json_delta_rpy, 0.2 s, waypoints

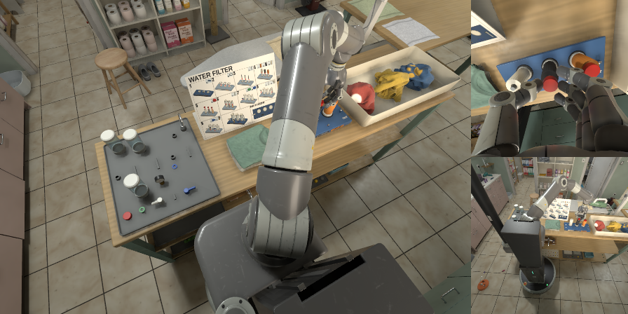R 481 -534 162, -1 1 -100, -32 -95 0, 27, tips 0 -24 175, 30 21 177, 0 26 178, -30 22 177. Base. Head -26 60. Camera 0 127 895, 45 -22 -87, -44 -90 0

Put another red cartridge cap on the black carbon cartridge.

{"arm": {"position": {"x": 1.3, "y": 0.2, "z": -9.2}, "rotation": {"roll": -0.3, "pitch": 0.4, "yaw": 0.0}, "grip": 0.08, "thumb": {"thumb_x": 0.0, "thumb_y": 2.9, "thumb_z": -1.5}, "index": {"index_x": 0.0, "index_y": 0.4, "index_z": -0.1}, "middle": {"middle_x": 0.0, "middle_y": -5.0, "middle_z": -0.8}, "ring": {"ring_x": 0.0, "ring_y": -0.2, "ring_z": -0.1}}, "base": {"forward": 0.1, "left": 0.0, "turn_left": 0.0}}
